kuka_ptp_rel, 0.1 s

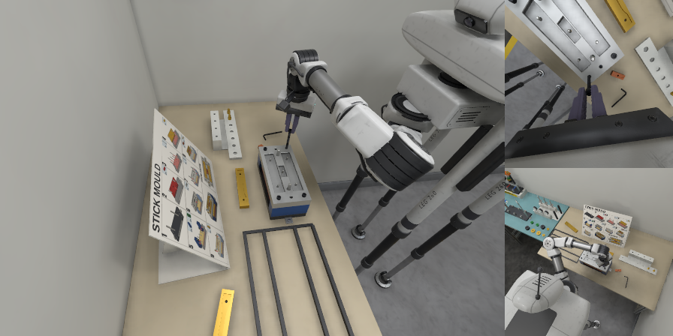R joints -51 113 68 129 59 91 -142, 545 -119 1047, -1 0 -100, 86 -51 -1, 11. Torso joints 613. Base. Camera 813 497 1564, -16 -65 -74, -98 18 5

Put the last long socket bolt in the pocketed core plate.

PTP_REL {A1 0.16, A2 -0.22, A3 0.32, A4 0.20, A5 0.36, A6 -0.16, A7 -0.20}
GRIP(0.1)
